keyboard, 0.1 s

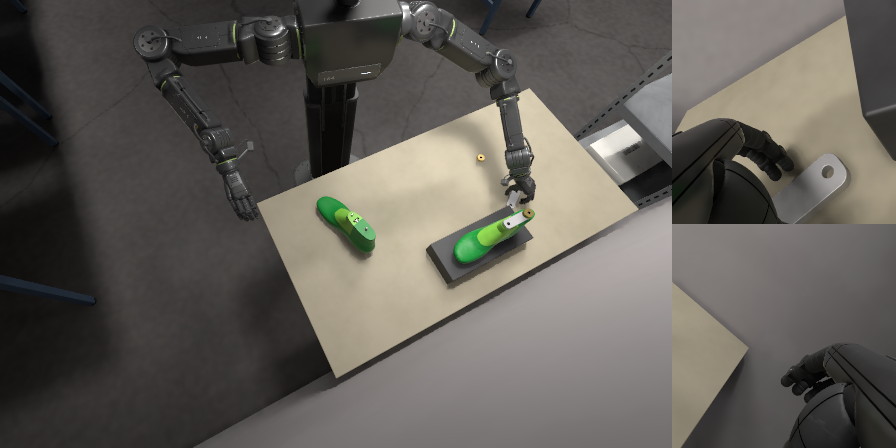R -221 868 393, 15 94 -31, 39 -34 -85, 73, tips 12 -4 105, 17 81 106, 3 82 105, -11 82 102, -23 82 89. L 709 1082 542, 0 100 1, -87 0 50, 46, tips 13 -10 104, 20 -68 105, 5 -69 105, -8 -34 56, -18 -33 50. Base. Camera 1099, 3 93 37, 100 -3 0

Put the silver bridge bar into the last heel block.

R> x1
